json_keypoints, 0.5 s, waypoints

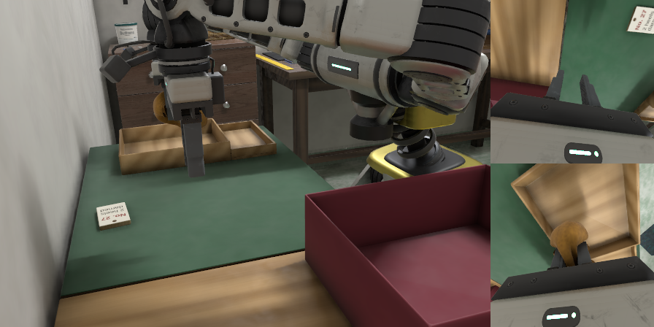R 438 -167 106, -1 2 -100, -29 -96 -1, 16. L 482 253 144, 0 0 -100, -10 -99 0, 32. Base. Camera 586 796 350, -29 -89 -36, -94 33 -5
{"right": {"points": [439.5, -169.6, 226.3, 443.0, -150.0, 106.6, 432.7, -184.7, 106.1]}, "left": {"points": [482.2, 253.2, 263.6, 479.7, 227.2, 143.6, 485.0, 278.7, 143.6]}, "base": [0.0, 0.0, 0.000]}

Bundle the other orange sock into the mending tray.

{"right": {"points": [466.3, -209.9, 161.6, 467.4, -195.0, 41.6, 464.8, -224.0, 41.5]}, "left": {"points": [482.4, 253.1, 264.0, 479.9, 227.1, 144.1, 485.2, 278.7, 144.0]}}
